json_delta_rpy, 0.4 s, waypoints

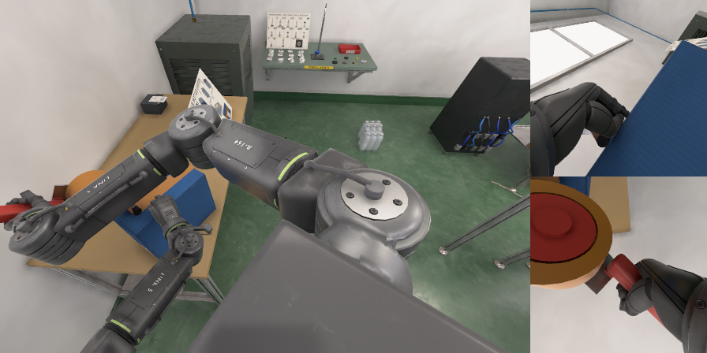R 657 0 418, 93 -31 22, 36 51 -78, 0, tips 1 41 93, 16 31 74, 5 28 66, -7 23 67, -17 29 73. L 558 -175 236, 81 -4 -59, -54 34 -77, 0, tips 13 -41 98, 22 -43 106, 4 -40 104, -10 -38 102, -24 -40 92. Base. Head -55 50. Camera 95 -63 791, 37 -53 -77, -82 -57 0

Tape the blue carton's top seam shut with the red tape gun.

{"right": {"position": {"x": 0.4, "y": 43.9, "z": -12.4}, "rotation": {"roll": -2.2, "pitch": -0.2, "yaw": 0.0}, "thumb": {"thumb_x": 6.3, "thumb_y": 24.1, "thumb_z": -14.2}, "index": {"index_x": -1.2, "index_y": -5.4, "index_z": -6.6}, "middle": {"middle_x": -0.3, "middle_y": -3.4, "middle_z": -2.9}, "ring": {"ring_x": 1.0, "ring_y": -1.8, "ring_z": -3.5}, "little": {"little_x": 3.8, "little_y": -4.6, "little_z": -6.6}}, "left": {"position": {"x": 1.1, "y": -0.6, "z": -3.3}, "rotation": {"roll": 0.3, "pitch": 0.3, "yaw": -0.1}, "thumb": {"thumb_x": -3.8, "thumb_y": 5.3, "thumb_z": 2.2}, "index": {"index_x": -0.8, "index_y": 2.6, "index_z": -0.6}, "middle": {"middle_x": 0.2, "middle_y": -2.3, "middle_z": 1.3}, "ring": {"ring_x": 0.0, "ring_y": 0.1, "ring_z": 0.0}, "little": {"little_x": 0.1, "little_y": 0.0, "little_z": 0.0}}, "base": {"forward": 0.3, "left": 0.0, "turn_left": 0.0}}
